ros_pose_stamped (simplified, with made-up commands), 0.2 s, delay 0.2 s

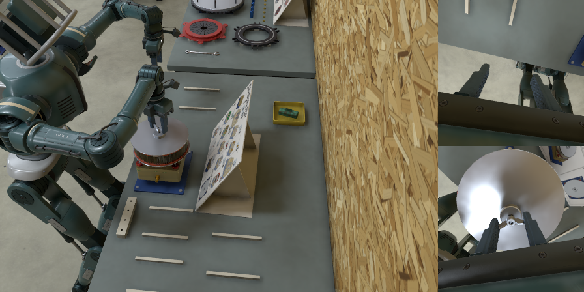R 412 -17 1036, 0 0 -100, 90 -44 0, 40. L 330 332 1052, 0 0 -100, 3 -100 0, 70. Base. Camera 769 -1126 2019, -10 72 -68, 99 12 -1
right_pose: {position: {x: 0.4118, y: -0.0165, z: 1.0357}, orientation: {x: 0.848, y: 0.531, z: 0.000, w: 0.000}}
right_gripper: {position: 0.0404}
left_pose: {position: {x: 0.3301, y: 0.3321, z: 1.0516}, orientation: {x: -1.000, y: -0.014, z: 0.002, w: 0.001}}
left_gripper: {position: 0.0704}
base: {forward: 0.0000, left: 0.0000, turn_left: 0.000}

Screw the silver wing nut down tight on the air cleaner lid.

right_pose: {position: {x: 0.4118, y: -0.0165, z: 1.0321}, orientation: {x: 0.848, y: 0.531, z: 0.000, w: 0.000}}
right_gripper: {position: 0.0304}
base: {forward: 0.0000, left: 0.0001, turn_left: 0.000}
